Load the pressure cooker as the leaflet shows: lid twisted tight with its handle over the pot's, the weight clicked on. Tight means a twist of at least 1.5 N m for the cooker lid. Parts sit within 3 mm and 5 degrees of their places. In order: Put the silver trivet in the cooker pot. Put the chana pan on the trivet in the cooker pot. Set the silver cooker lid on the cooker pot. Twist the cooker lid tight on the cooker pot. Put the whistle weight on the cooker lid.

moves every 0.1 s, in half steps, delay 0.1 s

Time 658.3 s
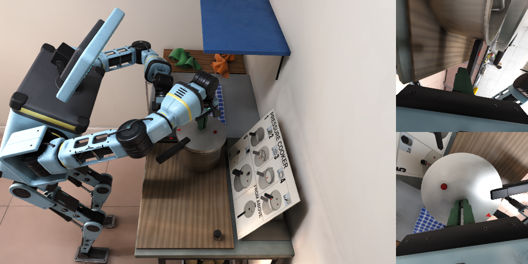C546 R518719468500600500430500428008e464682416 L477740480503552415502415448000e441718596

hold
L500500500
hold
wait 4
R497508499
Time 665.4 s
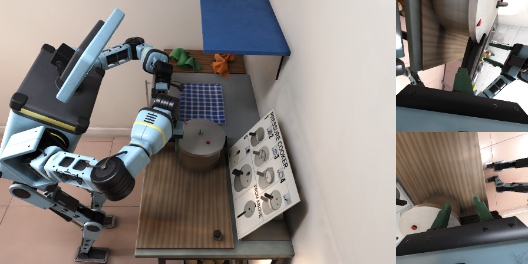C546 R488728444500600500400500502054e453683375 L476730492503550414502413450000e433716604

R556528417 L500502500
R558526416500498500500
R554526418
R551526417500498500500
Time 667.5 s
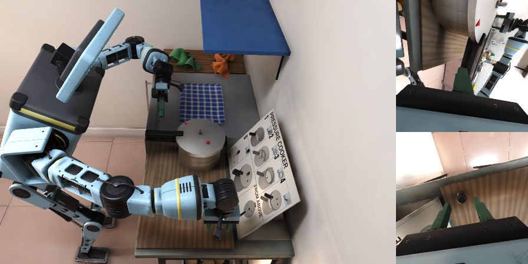C546 R534750375500600500400500497054e457700373 L476730492503550414501413450000e433716604

R503500501
hold
R501500502
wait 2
R499524503
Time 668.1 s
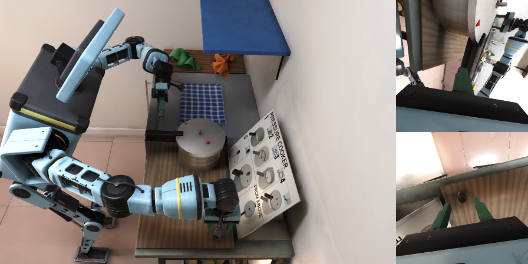C546 R534750376500600500400500497054e457700373 L476730492503550414501413450000e433716604

R498546504500498500500
R497556502
R500548500
R500530500
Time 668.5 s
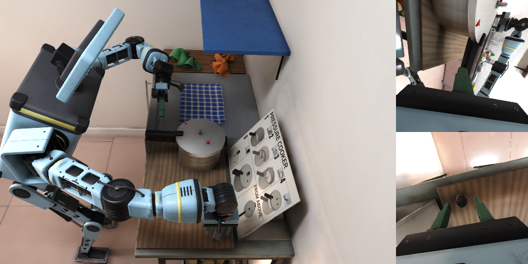C546 R534759376500600500400500496054e457704372 L476730492503550414501413450000e433716604

hold
hold
hold
hold
R500500500500500500460
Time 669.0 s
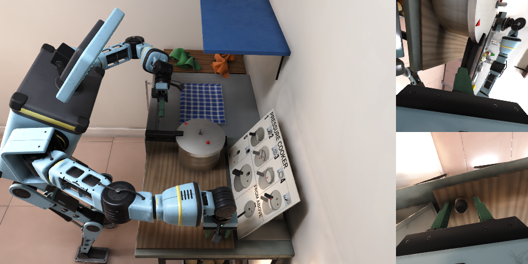C546 R534761376500600500400500496054e457705372 L476730492503550414501413450000e433716604

R500500500500500500460
R500500500500500500460
R500500500500500500463
hold
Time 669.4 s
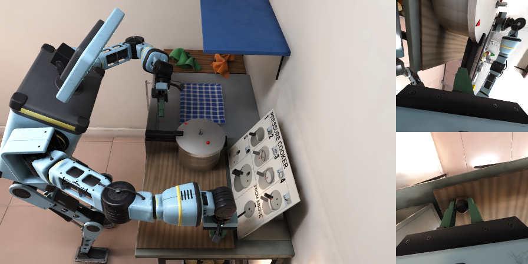C546 R534761376500600500400500496027e457705372 L476730492503550414501413450000e433716604

hold
R500496500
R500482500
R499462505
R494442526
R491430549
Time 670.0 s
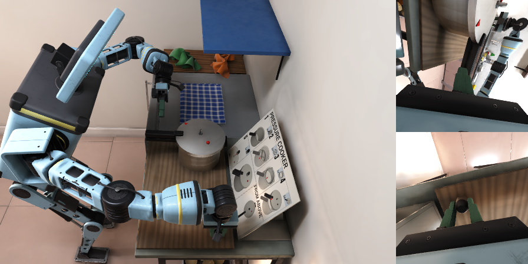C546 R533757377500600500400500496027e456703372 L476730492503550414501413450000e433716604

R488432572
R483440586
R482446593e505464520
R484450597
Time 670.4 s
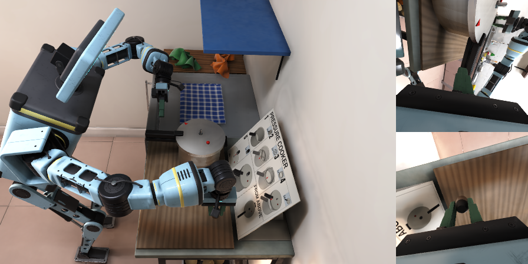C546 R530742393500600500400500496027e456694374 L476730492503550413501413450000e433716604

R484456597
R482460596
R482462596
R481462599
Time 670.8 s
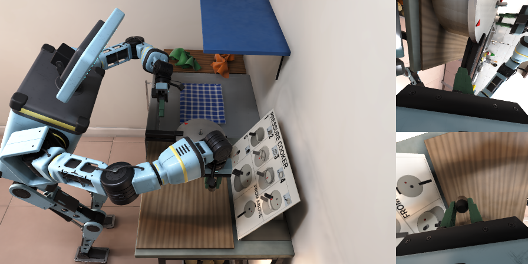C546 R527732414500600500400500496027e459689382 L476730492503550414501413450000e433716604

R483462598
R484460597
R485458599
R485460599
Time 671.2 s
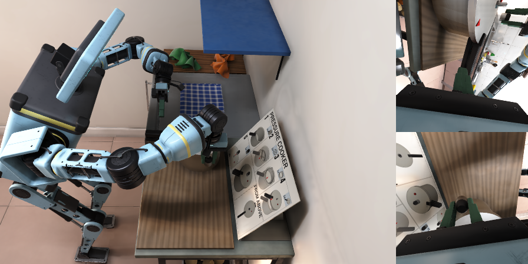C546 R523724436500600500400500496027e462684395 L476730492503550414501413450000e433716604

R484462600
R482464601
R483472595
R487482581
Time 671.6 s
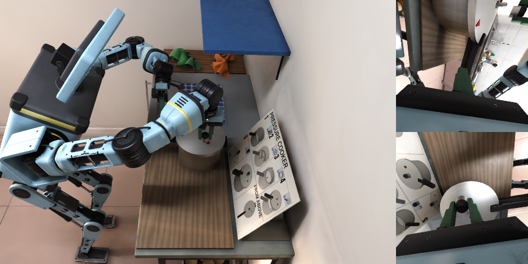C546 R520716458500600500400500496027e463680412 L476730492503550414501413450000e433716604

R490498559
R494512534
R498512513
hold
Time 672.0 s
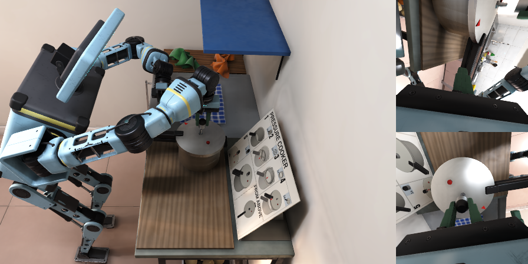C546 R518716469500600500400500496027e463681419 L476730492503550414501413450000e433716604

hold
hold
R500512500
R499524498e502504487
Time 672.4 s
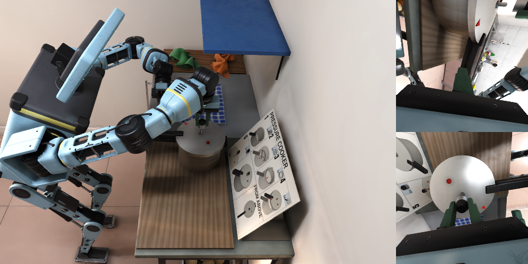C546 R518716469500600500400500496027e463681419 L476730492503550413501413450000e433716604

R496530498
R496528498
R497530499
R498528501
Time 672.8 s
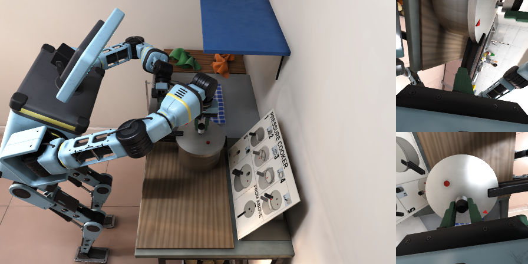C546 R517723469500600500400500496027e464682416 L476730492503550414501413450000e433716604

R500516500
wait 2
R499504498
R499504498500500500521
hold
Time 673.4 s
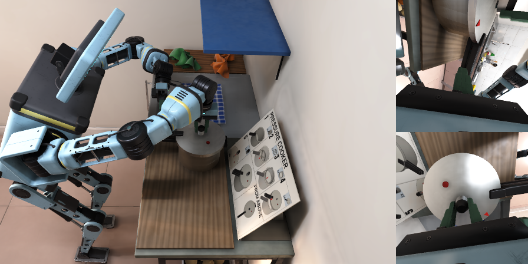C546 R517725469500600500400500496027e464684415 L476730492503550413501413450000e433716604

R500502500
hold
R500496500
R500480500
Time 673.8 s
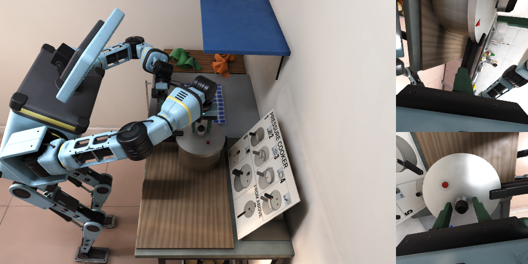C546 R517725469500600500400500496048e464684414 L476730492503550414501413450000e433716604

R500458500
R492434493
R478420483
R452430465
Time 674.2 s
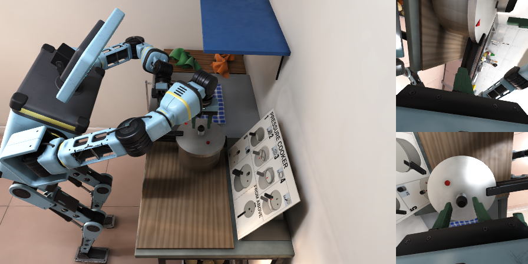C546 R516714468500600500400500496048e462678415 L476730492503550413501413450000e433716604

R435454455
R441470458
R460482470
R480492486
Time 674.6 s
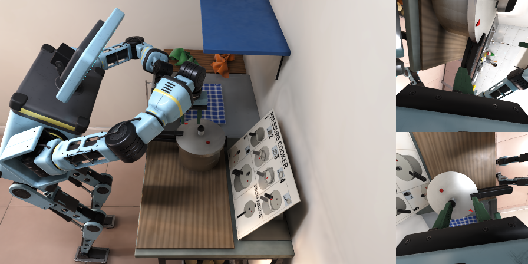C546 R504705459501600500400501496048e459673400 L476730492503550414501413450000e433716604

R494498497
hold
hold
hold
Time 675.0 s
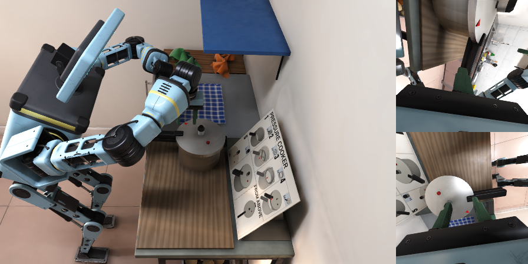C546 R502704458500600500400500496048e459673400 L476730492503550413501413450000e433716604

hold
hold
hold
hold
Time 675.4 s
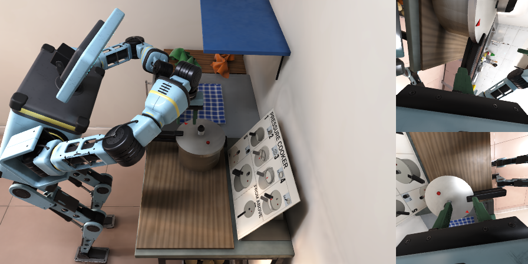C546 R502704458500600500400500496048e459673400 L476730492503550414501413450000e433716604

hold
hold
hold
hold
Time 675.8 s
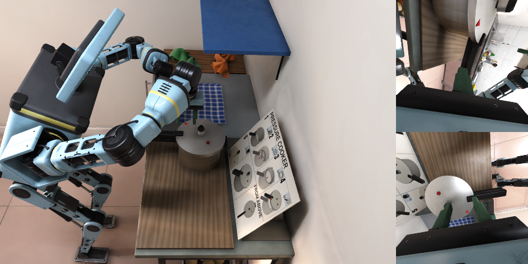C546 R502704458500600500400500496048e459673400 L476730492503550414501413450000e433716604

done
